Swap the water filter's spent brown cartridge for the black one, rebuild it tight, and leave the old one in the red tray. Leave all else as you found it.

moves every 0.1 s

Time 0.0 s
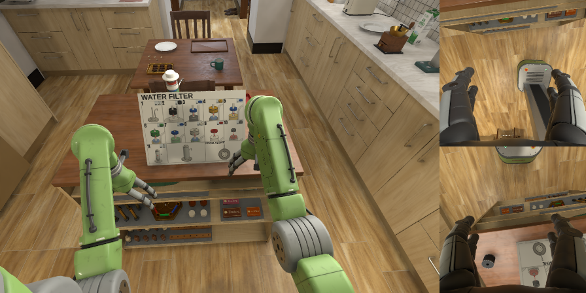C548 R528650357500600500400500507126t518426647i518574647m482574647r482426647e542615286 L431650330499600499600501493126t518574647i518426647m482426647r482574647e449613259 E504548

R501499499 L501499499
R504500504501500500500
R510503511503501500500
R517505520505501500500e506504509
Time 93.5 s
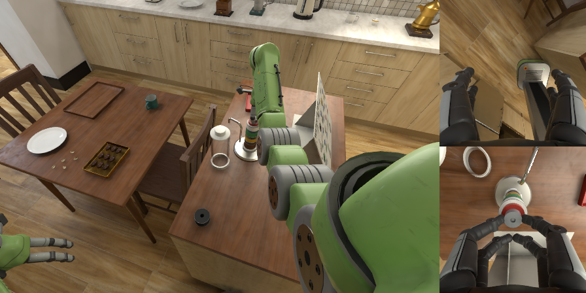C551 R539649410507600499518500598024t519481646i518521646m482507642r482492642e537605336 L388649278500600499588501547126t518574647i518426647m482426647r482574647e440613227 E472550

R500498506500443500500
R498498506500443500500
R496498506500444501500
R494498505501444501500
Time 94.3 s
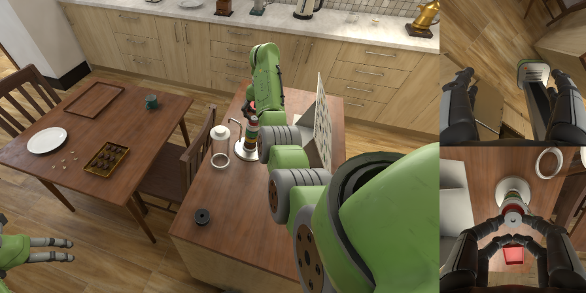C551 R536649416500600507400500509024t519481646i518521646m482507643r482492642e537603336 L388649278500600499588501547126t518574647i518426647m482426647r482574647e440613227 E472550

R493498496500443500500
R493498494500443500500
R494498493500443500500
R495498491500443500500
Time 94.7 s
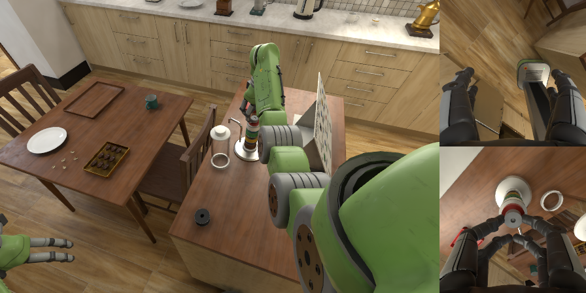C551 R533648414495600505426500433024t519481646i518521646m482507643r482492642e537602335 L388649277500600499588501547126t518574647i518426647m482426647r482574647e441613226 E472550

R497498490500443500500
R498498490500443500500
R500498490500443500500
R502498489500443500500
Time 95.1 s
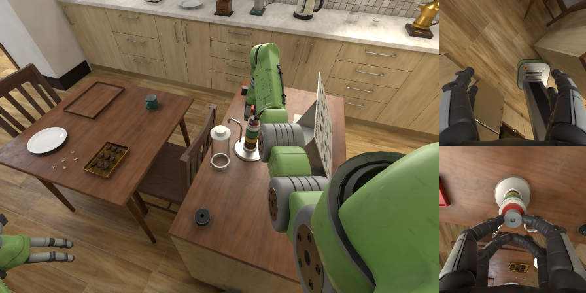C551 R531648411493600500500500400024t519481647i518521646m482507643r482492642e537600335 L388649277500600499588501547126t518574647i518426647m482426647r482574647e441613227 E472550

R503498489500443500500
R505498490500443499500
R506498491500443499500
R507498492500443500500
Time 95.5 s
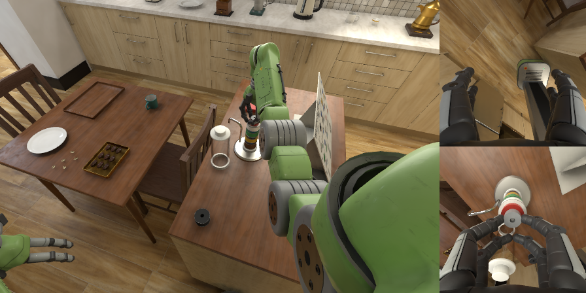C551 R532648408496600495574500433024t519480647i518520646m482507643r482492642e537596334 L388649277500600499588501547126t518574647i518426647m482426647r482574647e441613227 E472550

R508498494500443500500
R508498496500443499500
R508498497500447499500
R505498498500466500500
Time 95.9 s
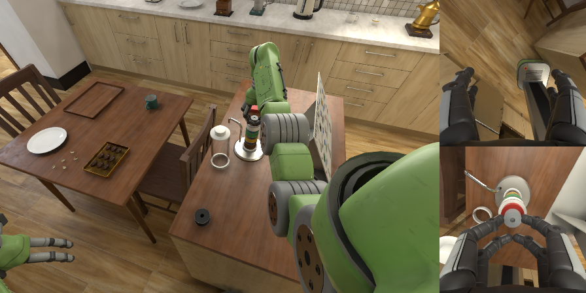C551 R535648407501600493600500508024t519480647i518521646m482507643r482492642e537590334 L388649278500600499588501547126t518574647i518426647m482426647r482574647e440613227 E472550

hold
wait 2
Rt500505498i500493498
Rt500501500i500499500
R500499497500501500500t500499500i500501500m500501500r500499500
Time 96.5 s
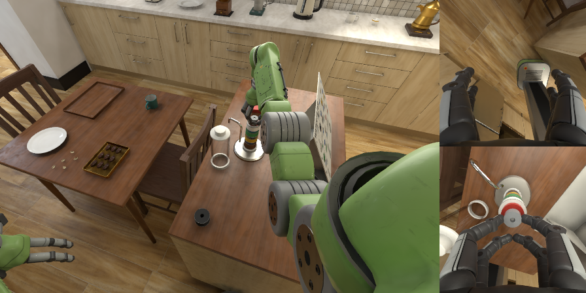C551 R536648407501600493598500518026t519479647i518522647m482507643r482492642e537590334 L388649278500600499588501547126t518574647i518426647m482426647r482574647e440613227 E472550

Rt500498500i500502500m500502500r500498500
R500499498500502500500m500503500r500497500
R500498498t500497500i500503500m500504501r500496501
Rt500492500i500508500m500515503r500486503
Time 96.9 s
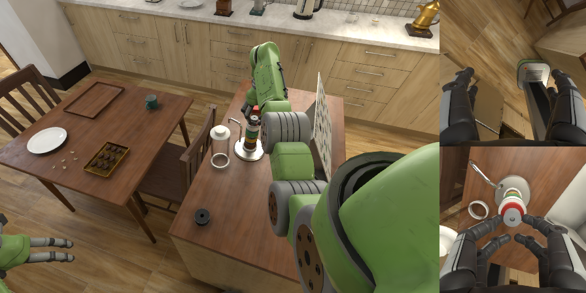C551 R536648407501600493599500516032t519476647i518524647m482511643r482488643e537590334 L388649278500600499588501547126t518574647i518426647m482426647r482574647e440613227 E472550

R499499498500505500500i500507500m500517503r500484503
R496500499500524500500t500496500i500504500m500515503r500486503
R494500500500544500500m500509502
R492500500500554500500m500505501r500496501
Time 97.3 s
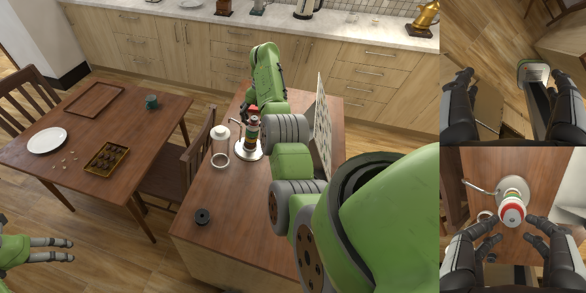C551 R534648407498600493596500473043t519470647i518530647m482527647r482473646e537592334 L388649278500600499588501547126t518574647i518426647m482426647r482574647e440613227 E472550

R492499501500556500500r500497500
R493499502500556500500r500498500
R495499503500556500500
R497499505500557500500t499500500
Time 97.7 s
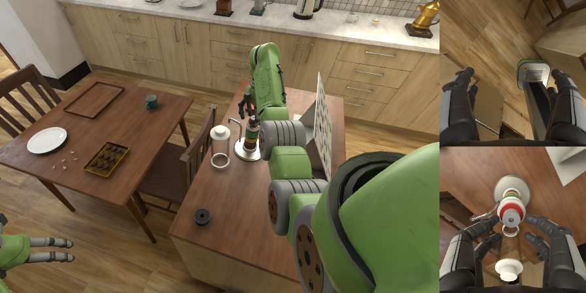C551 R532648409494600496546500411043t519470647i518530647m482529647r482471646e537597334 L388649278500600499588501547126t518574647i518426647m482426647r482574647e440613227 E472550

R498499506500557499500
R499499507500557499500
R501499507501557500500
R503499507501556500500
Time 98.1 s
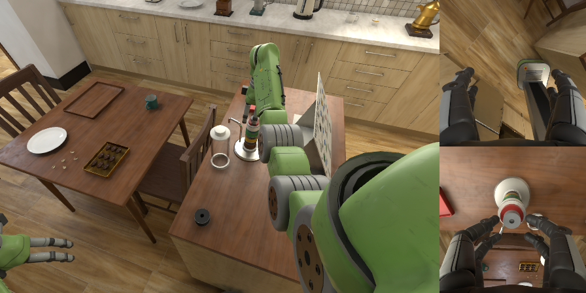C551 R532649412494600502466500406043t518470647i518530647m482529647r482471646e537601335 L388649278500600499588501547126t518574647i518426647m482426647r482574647e440613227 E472550

R504499506500556500500
R505498505500557500500
R506499503500557500500
R507498502501556500500
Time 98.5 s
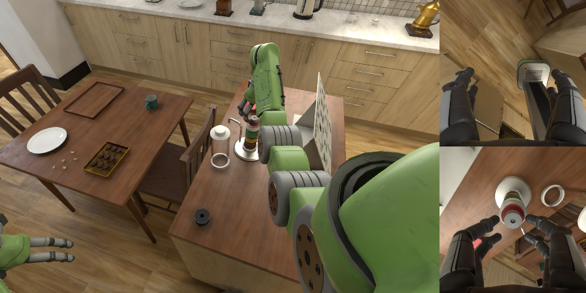C551 R534648415497600506408499461043t518470647i518530647m482529647r482471646e537603336 L388649278500600499588501547126t518574647i518426647m482426647r482574647e440613227 E472550

R507499500501556500500
R508499499500557500500
R508499498500557500500
R507499496500557500500
